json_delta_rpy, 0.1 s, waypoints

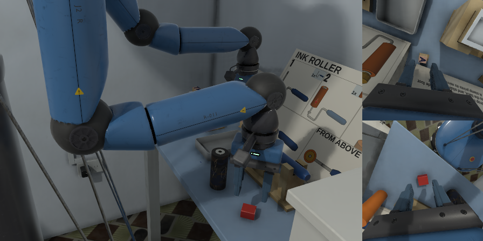R 371 -252 71, 0 0 -100, -72 69 0, 46. L 590 103 64, 1 -8 -100, -17 98 -9, 38. Base. Camera 7 -707 526, 36 81 -46, 92 -40 1

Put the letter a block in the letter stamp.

{"right": {"position": {"x": 0.1, "y": -0.2, "z": 0.1}, "rotation": {"roll": -0.3, "pitch": -0.1, "yaw": -0.4}}, "left": {"position": {"x": 0.0, "y": 0.0, "z": -4.0}, "rotation": {"roll": 0.0, "pitch": -0.3, "yaw": 0.0}}, "base": {"forward": 0.5, "left": 0.4, "turn_left": 0.0}}
